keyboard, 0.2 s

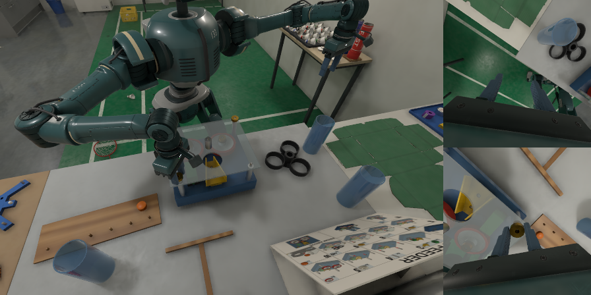R -127 517 330, 1 100 0, -33 0 -94, 29. L 433 401 762, 0 100 0, -81 0 -58, 60. Base. Camera 693, 1 76 65, 100 -1 0

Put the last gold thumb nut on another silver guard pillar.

R> f2 x6
